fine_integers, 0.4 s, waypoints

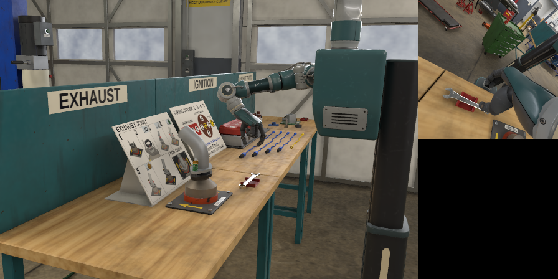R 389 -360 175, -1 -4 -100, -100 7 1, 43, tips 15 18 125, 24 76 125, 6 76 125, -10 40 66, -22 39 59. Base. Camera -4 1110 491, 36 -91 -20, -93 -37 2
38908,-36020,17479,21155,-22718,323,4335,1490,1756,12470,2421,7566,12521,642,7615,12530,-968,4009,6565,-2150,3941,5936,0,0,0

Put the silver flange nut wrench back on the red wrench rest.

done
